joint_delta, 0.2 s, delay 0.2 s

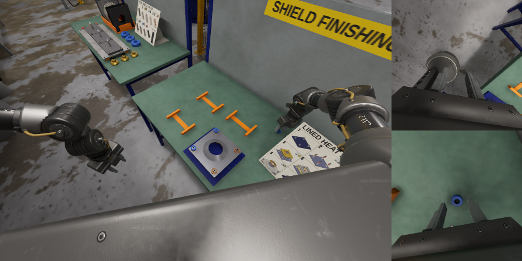R joints 67 47 -122 40 -43 23 -82, 490 -623 30, -1 1 -100, 0 -100 -1, 50. L joints 90 42 -118 132 -69 -18 51, 362 279 191, 0 0 -100, 82 -57 0, 42. Torso joints 941. Base. Head -10 58. Camera 119 -12 772, 52 -9 -85, -17 -98 0

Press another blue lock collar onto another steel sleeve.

R471475495450521524502500 B500500500
